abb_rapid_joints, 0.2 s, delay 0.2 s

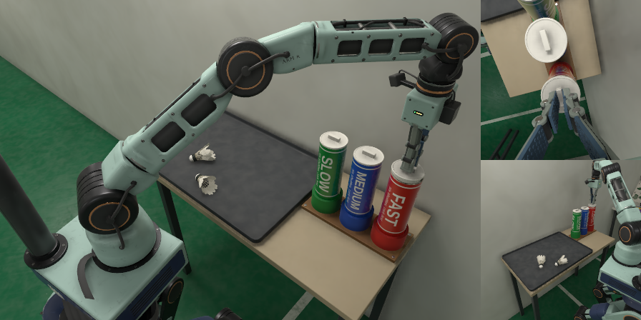R joints 35 49 -25 47 18 87 46, 482 -452 283, 0 0 -100, 99 -16 0, 9. Torso joints 279. Camera -214 -517 845, 60 46 -66, 56 -82 -6
MoveAbsJ [35.0,48.9,-24.6,46.7,18.1,87.3,46.5], vmax, fine, tool0;
g_MoveTo 9.3;
Set_torso [279.4];

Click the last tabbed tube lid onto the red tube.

MoveAbsJ [35.0,49.0,-24.6,47.1,18.2,86.8,46.4], vmax, fine, tool0;
g_MoveTo 7.4;
